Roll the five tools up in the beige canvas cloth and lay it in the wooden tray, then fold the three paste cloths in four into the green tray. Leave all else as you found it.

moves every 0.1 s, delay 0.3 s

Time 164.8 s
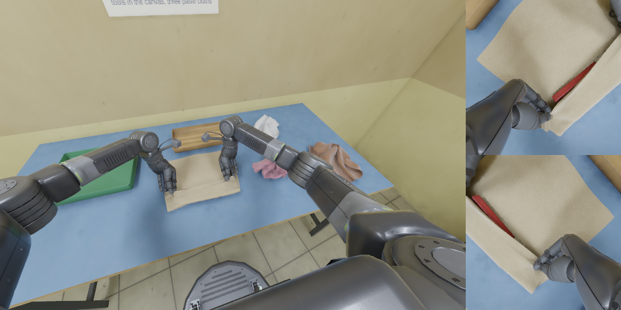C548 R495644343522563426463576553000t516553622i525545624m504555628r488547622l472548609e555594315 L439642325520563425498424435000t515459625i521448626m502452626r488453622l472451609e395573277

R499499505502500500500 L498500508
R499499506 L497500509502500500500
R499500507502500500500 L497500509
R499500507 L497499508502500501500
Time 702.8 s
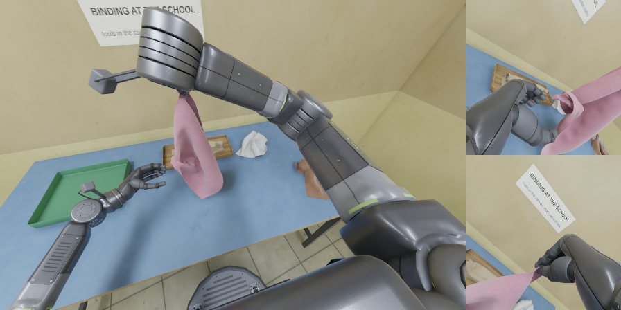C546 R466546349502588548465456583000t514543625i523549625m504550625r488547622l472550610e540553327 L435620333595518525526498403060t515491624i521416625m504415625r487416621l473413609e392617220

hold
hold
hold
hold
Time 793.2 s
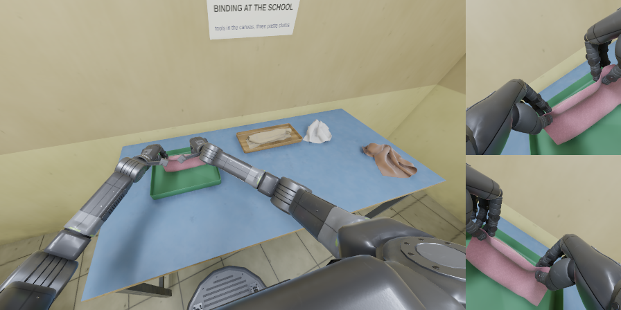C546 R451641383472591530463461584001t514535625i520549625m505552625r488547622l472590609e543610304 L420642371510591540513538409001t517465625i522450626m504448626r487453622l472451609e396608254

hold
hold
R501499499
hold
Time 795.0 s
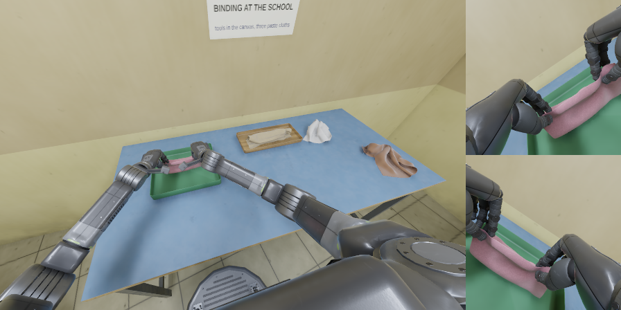C546 R453641377471591531463460584001t514535625i520549625m505552625r488547622l472590609e547614300 L421643365510590542513540409001t517465625i522450626m504448626r487453622l472451609e396612247

R506499485501500500500 L505499485
R506498488501500501500 L504499487
R505499491 L503498491501500500500
R503498494501500500500 L502499493
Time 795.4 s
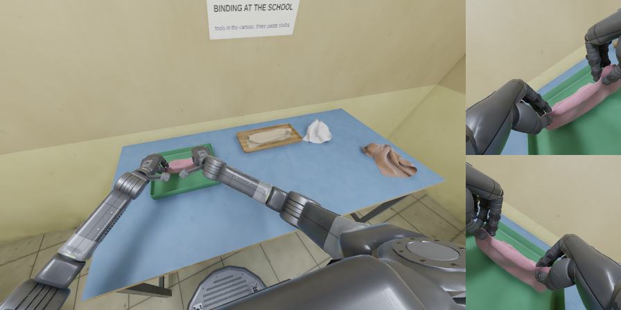C546 R455641370471590533463458583001t514535625i520549625m505552625r488547622l472590609e550617297 L423643359509590544513542410001t517465625i522450626m504448626r487453622l472451609e395614241

R502498496
R501499498
hold
hold
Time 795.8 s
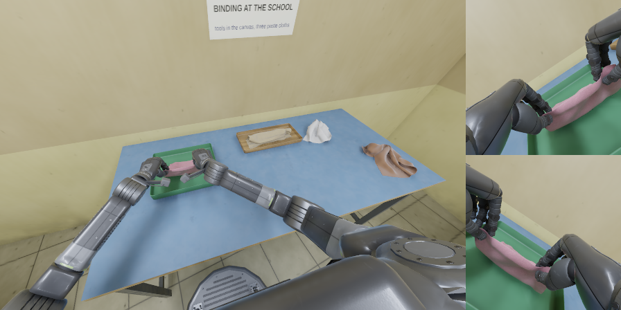C546 R456641368471589534464457582001t514535625i520549625m505552625r488547622l472590609e552619295 L424643356509589545513543411001t517465625i522450626m504448626r487453622l472451609e395615239

hold
R502501497 L501501496
R503505494499500500500 L502505494499500500500
R504510491498500500500 L503509491498500500500
R505513490497500499500 L503511490497500500500
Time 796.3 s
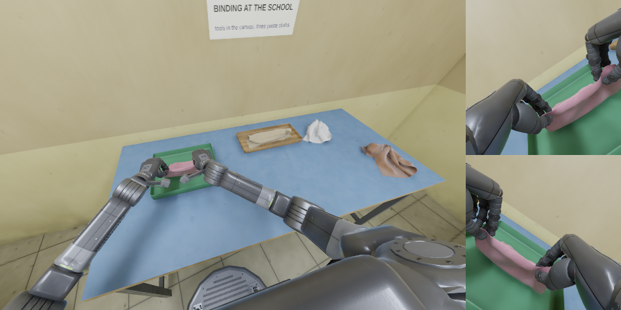C546 R456641367471589534463457582001t514535625i520549625m505552625r488547622l472590609e552619295 L424643356509589545513543411001t517465625i522450626m504448626r487453622l472451609e395615239

R505516490497500499500e505502496 L503514488497500499500
R505516490497500499500 L503516488497500499500
R504516491497500499500 L502517489496500499500
R503517491496500499500 L502517491
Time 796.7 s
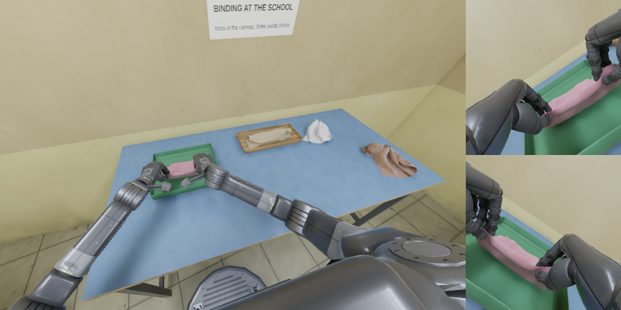C546 R457647363472591531463460584001t514535625i520549625m505552625r488547622l472590609e553620293 L425648352510591541513540409001t517465625i522450626m504448626r487453622l472451609e395616236

R503515492497500499500 L501515493497500500500
R503513493497500499500 L502513495497500500500
R503509494 L502508496
R503506496 L502506497
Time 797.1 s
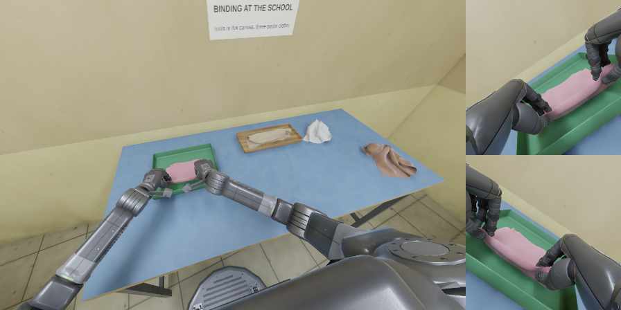C546 R458653360472592527463464585001t514535625i520549625m505552625r488547622l472590609e554621291 L426654348511592538513537408001t517465625i522450626m504448626r487453622l472451609e396617234

R502503498
hold
L500499499
hold
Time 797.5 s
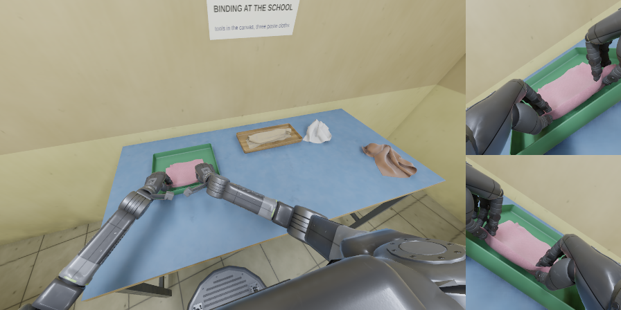C546 R458656358473593526462465586001t514535625i520549625m505552625r488547622l472590609e554622290 L426658347511593536513534407001t517465625i522450626m504448626r487453622l472451609e396618234

hold
R501498499t502514496i500494498m500498499r500502500l500499500 L500498499t500486495i498508497m500504498r500498500l500498501
R501497499t501505498i501506501m499505500r499509501l500494501 L501497499t499496498i499497500m500496499r500492500l498492501
R501496499t501495499i501514500m499512500r498517500l500484501 L501496499t499506499i499486500m500488499r500479502l499483501
R501496500t500490500i500514500m500515500r500518500l500483500 L501495499t498510500i499483500m500485500r499478502l500482500
R501496500t500488500i500517498m500513500r500510500l501489499 L501495500500500499500t499512500i499484499m500487500r500486500
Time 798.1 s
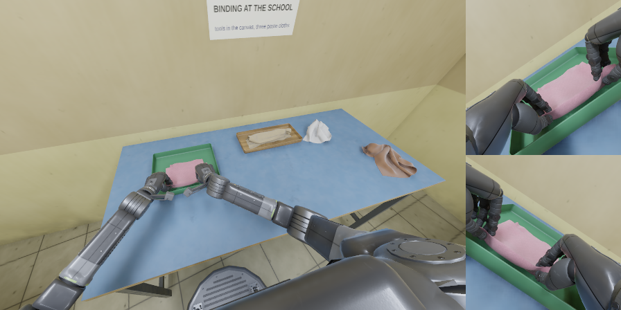C546 R458656358473593526462466586001t515535624i521550626m504553625r487550622l472588609e554623289 L426658347511593536514534407002t517465625i522449626m504447626r487451622l472449609e397618233

R501496499t500493500i500510499m500507500r501505500 Lt499507500i500492499m500493500l501493499
R501497498499500500500t500497500i500505500r501503500l500499500 Lt500502500i500498500m500498500r501500498
Rt500498501l500499500 Ll501498500
hold
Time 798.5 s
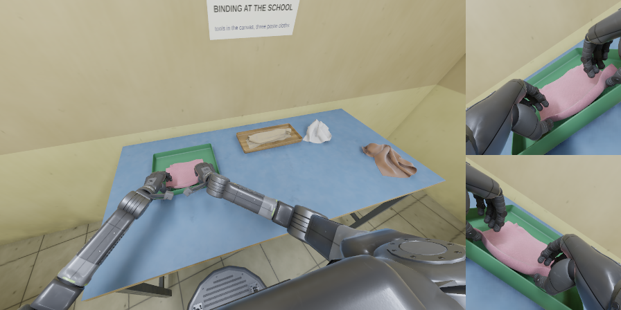C546 R458655358473593526462465586027t515526624i521568625m504568625r487566622l472572609e554622290 L426657347511593536514534407028t515475624i521432625m504432625r487431622l472431609e396618233

hold
hold
R501495499 L501494499
R502489499 L500488498
R502481499 L499481497e491493501
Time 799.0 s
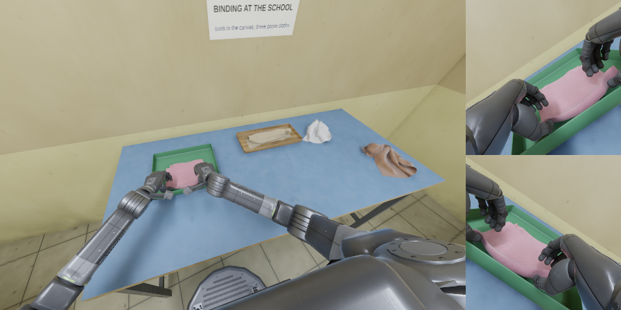C546 R458655358473593525462466586028t515525624i521569625m504569625r488568622l472571609e554622290 L426657347511593536514534407028t515475624i521432626m504431625r488431621l473429609e396618234

R503477498t500501500 L499478497e489491502
R504474497 L498475495499500500500
R507475497 L497475493
R508476496499500500500 L496475492499500500500
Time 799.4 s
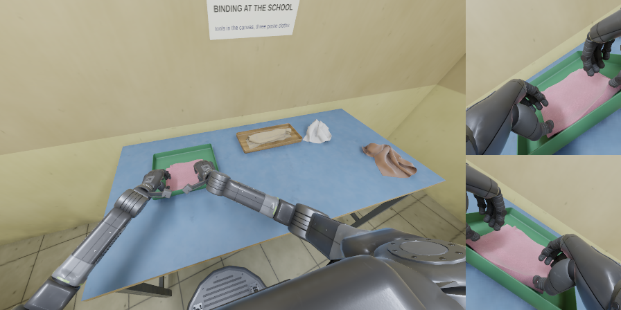C546 R459649358473593525463466586029t515525625i521569625m504569625r488568622l472571609e555621291 L426651346511593536514534407028t515475624i521432626m504431625r488431621l473429609e393616234

R509477495498500499500e509493509 L496476492499500500500
R510477495 L495476492498500500500
R511477496498500499500 L495476491
R511477495 L494477491498500500500
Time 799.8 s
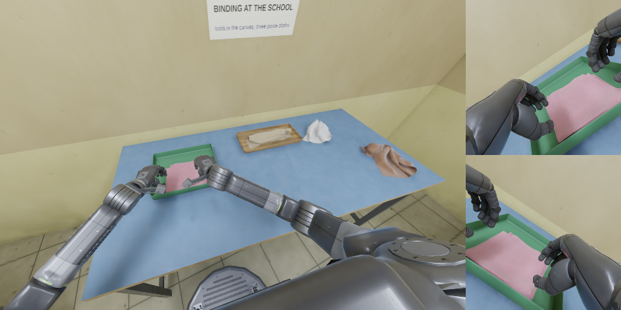C546 R462640356473593524462467587028t515526625i521569625m504569625r488568622l472571609e558619294 L424641344512593534514533407028t515475624i521432626m504431625r488431621l473429609e389612233

R510476495498500500500 L495478492498500499500
R509478496 L495478493
R507482497 L497481494
R505487497 L497487495499500500500
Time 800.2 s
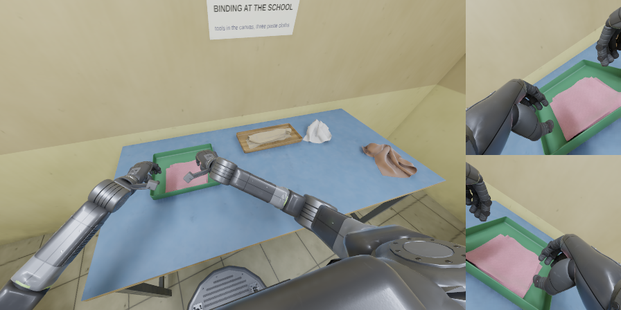C546 R466631355474594522462470587028t515526625i521569625m504569625r488568622l472571609e561617296 L422633340512594532514530406028t515475624i521432626m504431625r488431621l473429609e384607232

R504491498499500499500 L499491497
R503495499 L500494498
hold
R501499499 L501499499
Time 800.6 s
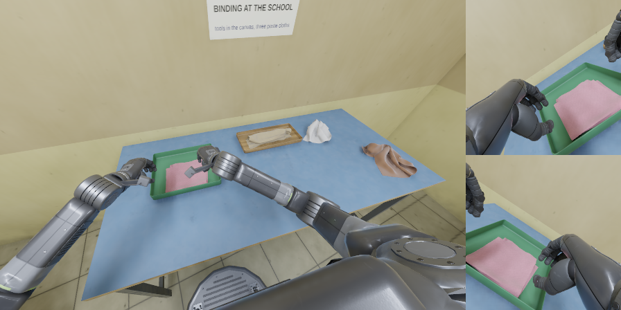C546 R467626354474594521462470588028t515526625i521569625m504569625r488568622l472571609e562616298 L420628339512594531515529405028t515475624i521432626m504431625r488431621l473429609e382605232

hold
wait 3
B500497500
B501491500
B502483500
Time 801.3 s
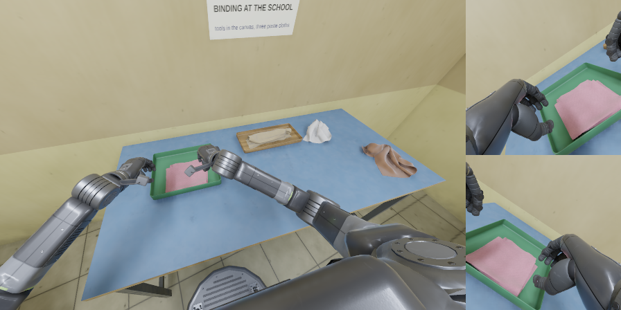C546 R468625354475595520462471588028t515526625i521569625m504569625r488568622l472571609e562615298 L420627338512594531515529405028t515475624i521432626m504431625r488431621l473429609e381605232

B503476500
L504498501 B503470500
B504463500
B505457500
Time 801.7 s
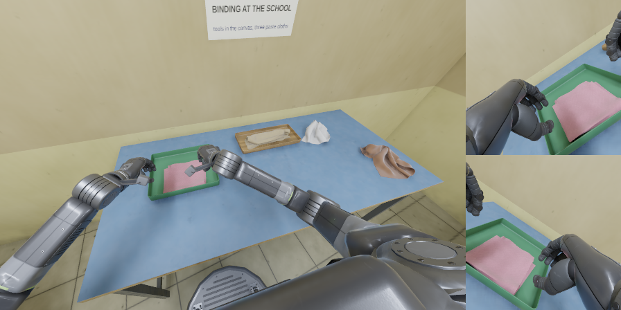C546 R469625354475595520462471588028t515526625i521569625m504569625r488568622l472571609e563615298 L421627339513594531515529405028t515475624i521432626m504431625r488431621l473429609e383605233

B506451500
B506446500
B506442500
B507437500
